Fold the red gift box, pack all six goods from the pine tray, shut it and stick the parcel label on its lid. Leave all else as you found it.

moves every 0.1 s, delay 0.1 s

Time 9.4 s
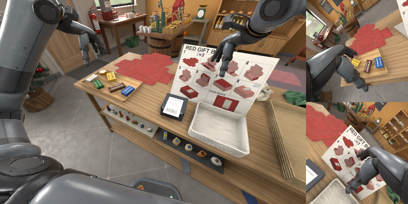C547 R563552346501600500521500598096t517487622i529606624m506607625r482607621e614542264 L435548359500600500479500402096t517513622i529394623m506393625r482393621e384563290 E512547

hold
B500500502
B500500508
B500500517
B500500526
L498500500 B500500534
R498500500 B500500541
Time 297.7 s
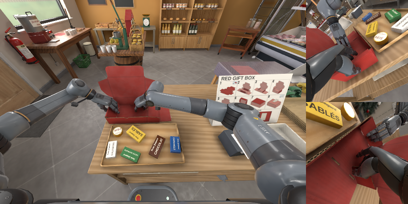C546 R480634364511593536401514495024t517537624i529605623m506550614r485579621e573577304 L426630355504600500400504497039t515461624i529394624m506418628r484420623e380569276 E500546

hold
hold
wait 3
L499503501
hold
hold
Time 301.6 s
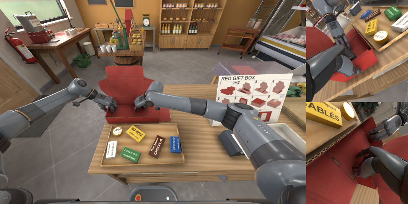C546 R480634364511592536401514496024t517537624i529606623m506550614r485579621e573577304 L427630355502600501400502497010t516465625i524442625m506436622r486435622e380569276 E500546

Lt505479491i499510496m500513496r501514496
Lt505477489i499511495m500514494r501516494
Lt505479490m500514494r501515493
Lt504480491m500514491r501515492
Lt503479491m500514491r501515492
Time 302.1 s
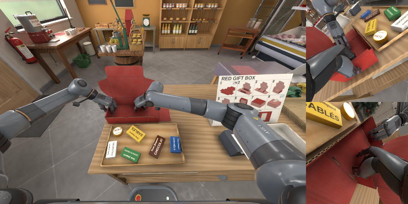C546 R480634364511593536401514496024t517537624i529607623m506550614r485579621e573577304 L427631355502600500400502498004t517464623i524443624m506443620r487443619e380569276 E500546

Lm500514491r501515492
Lt502477491m500514491r501515492
hold
hold
L498499502500498500500
hold
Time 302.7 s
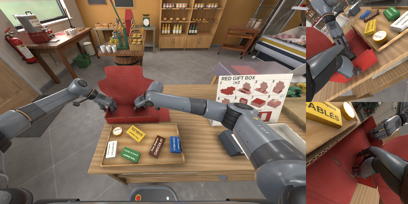C546 R480634364512592536401514496025t517537624i529608623m506550614r485579621e573577304 L427631354502600500400502498004t517465623i524445624m506445619r487446618e381569276 E500546

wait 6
L497500502
L496503502
L496506502
R502510500t500502499 L496509502
R502510501t499503498 L496510502
Rt499502498i500499500 L496510502
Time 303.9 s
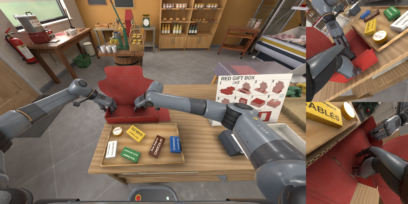C546 R480635365512592537401514496026t517536624i529608622m506550614r485579621e573577304 L427631355502600500400502498003t517465623i524445623m506446619r487446618e380569277 E500546

Rt498505498i500498501m500492494 L496511502
R501510501t499511496m500493495
Rt500518494i500497501 L496511502
hold
hold
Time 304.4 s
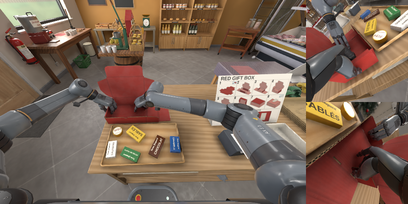C546 R480635365511592536401513496028t517534624i529609622m506547613r485579621e573577304 L426631355502600501400502498003t517465623i524445623m506446618r487446618e380569277 E500546

Rt501509499
R501511501t502515497
Rt502520495 L496512502
Rt503524492
Rt502523493i500498501 L496511502
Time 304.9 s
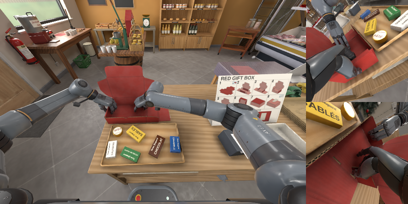C546 R480635365511592537401514496026t517536625i529609622m506549613r485579621e573577305 L427631355502600501400502498003t517466623i524445623m506446618r487446618e380569277 E500546

R501511501t501520493i500499500m500490494
hold
hold
hold
Lt499500500i500495500m500494503r500496501
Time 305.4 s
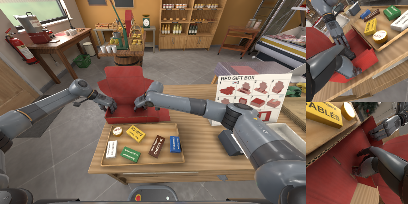C546 R480635365511592537401514496026t517537625i529609622m506550614r485579621e573577305 L427631355502600501400502498003t517466623i524445623m506446618r487447618e380569277 E500546

Li501492500m500486505r499488503
L496511502i501492500m500485506r499488503
Li500493500m500487504r499488502
Rt499500499 Li500499500m500501500r500499500
R502510500t497495499 Li500503501m500507499r500505500
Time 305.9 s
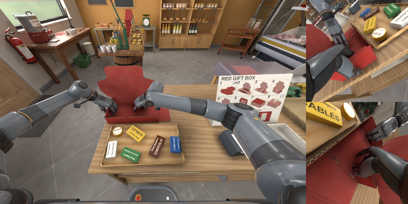C546 R480635364511593536401513495026t517536625i529608622m506550614r485579621e573577304 L426634355502600500400502497016t516466623i525436623m506430624r486432621e381570276 E500546

Rt496494499 Li499506501m500510499r501508500
R502509501t496500498m500494496 Li500504501m500507501
Rt498510497i500499500
R501509500t501521495i500498501 Li500503500
R501509500 Li500504500m500502500r500501500
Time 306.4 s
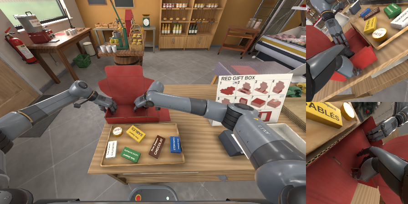C546 R480635364511593536401513496031t515530624i529609621m506544611r485579621e573577304 L426634355502600500400502497009t516466624i525440625m506440625r486440621e381570276 E500546

Rt505518496m500495496 Lm500502499
Rt505515496m500493495 Li500504499m500502498
Rm500492495 Li500503498m500502498
Ri500499500 Li500501499
Rt503515496 L499501501498500499500t501500500i500499499m500501500
Rt502515496m500492494 L499500500495500498500i500499499m500500501
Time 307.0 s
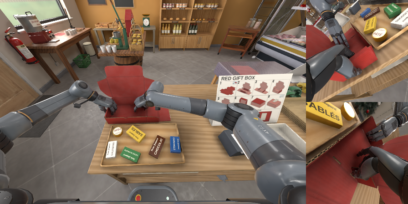C546 R480635364511593536401514495029t516532624i529609621m506546612r485579621e573577304 L426634355502600500400502497008t516466624i525442624m506441623r486441621e381570276 E500546

L499499499493500497500i500499499m500499501
L499499499492499496500m500499501
L500499499491499496500i500500501
L500499499491500496500i500501501
L500499499492500496500t500499500m500501499
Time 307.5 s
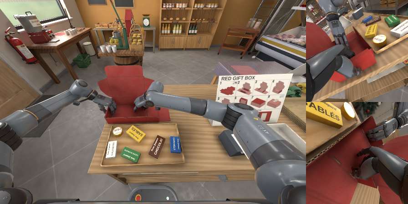C546 R480635364511593536401514495029t516532625i529609621m506546612r485579621e573577304 L426633353508599486400508495010t516466624i525440624m506440625r486440621e383572279 E500546

L500500499492499496500t499499500
L501499499492499496500
L501498499492500497500
L500499500494500498500
L500500500496500498500t501498499
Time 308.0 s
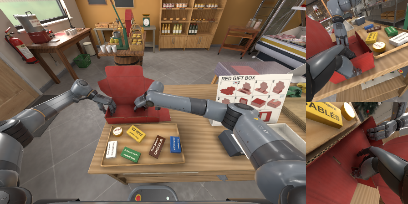C546 R480635364511593536401514495029t516532625i529609621m506546612r485579621e573577304 L427631352515595471401514493010t515467624i525441624m506441624r486441621e387574283 E500546

L500501500497500499500t502498499
Lt503498500
Lt503499500
Lt503498500
Lt502498500
L500502501t500498499
L500503502t498498499
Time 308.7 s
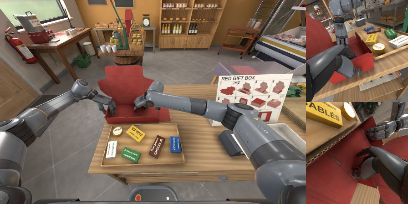C546 R480635364511593536401514495029t516532625i529609621m506546612r485579621e573577304 L427631351516593468401514492010t518468624i525441624m506441624r486441621e389574285 E500546

L500504502t496497499
L500504501t495497499
L500504501t495497499
L500504501t498497499
L500504501t501498500
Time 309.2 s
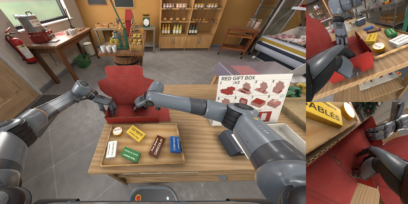C546 R480635365511593536401514495029t516532625i529609621m506546612r485579621e573577304 L427633351516593468401514493010t513467623i525441624m506441624r486441621e389575285 E500546

L500505501t505499500
L500505501t507499500
L500505501t508499500
L500504501t507499500
L499504501t503499500
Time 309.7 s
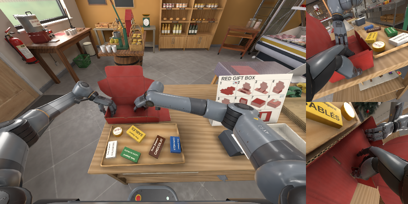C546 R480635364511593536401514495029t516532625i529609621m506546612r485579621e573577304 L427634351516593468401514492010t519468624i525441624m506441624r486441621e389576285 E500546

L499504501t497498500
Lt491497499
Lt487496498
Lt487496497
hold
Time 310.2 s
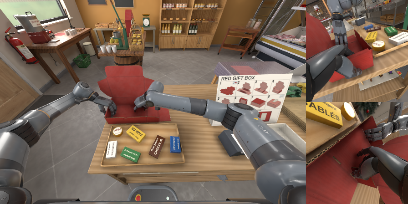C546 R480635365511593536401514496029t516532625i529609621m506546612r485579621e573577304 L427635351516594469401515493010t514467624i525441624m506441624r486440621e390576285 E500546

Lt500497499r500501500
Lt510499501
L500499502t516500502r500502500
L500494502
L500489501t502498500r500499500
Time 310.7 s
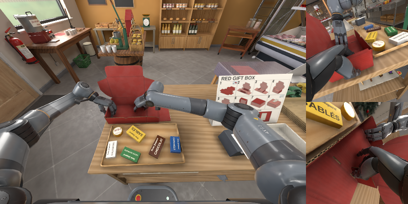C546 R480635364511593536401514495029t516532625i529609621m506546612r485579621e573577304 L427635351516594469401515493010t515467624i525441624m506441624r486441621e390576285 E500546

L500486501t495497499r500499500
L500504501t490497499
Lt490497498
hold
Lt499497499
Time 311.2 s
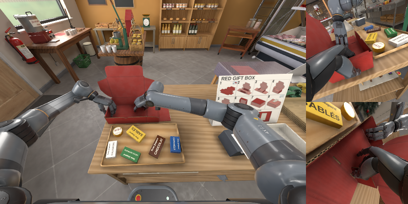C546 R480635365511593536401514495029t516532625i529609621m506546612r485579621e573577304 L427633351516593468401514493010t511467624i525441624m506441624r486441621e389575285 E500546

L500501502t506498500
L500500502t513499501
L500497501501500500500t516500501
L499493501501500499500t516500500
L499490501502499499500t509499500
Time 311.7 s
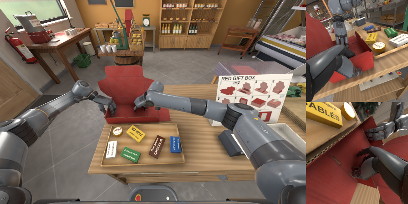C546 R480635364511593536401513495029t516532625i529609621m506546612r485579621e573577304 L427632351516594469401514493011t520468624i525441624m506441624r486441621e389575284 E500546

L500489502502499498500t497498500
L499488502503499497500t485497499
L499487502505499496500t485496499
L499487501506499496500t485496498
L499487502506499495500t486495497
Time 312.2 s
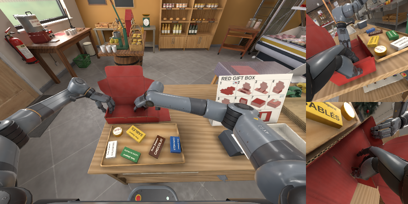C546 R480635364511593536401514495029t516532625i529609621m506546612r485579621e573577304 L427626352521595475402519492010t516468624i525441624m506441624r486441621e385572281 E500546

L499488503506499495500t491495497
L499488503507499494500t501497499
L497489504510499494500t514500502
L495491504511499494500t516500502
L493496504507499496500t516501501
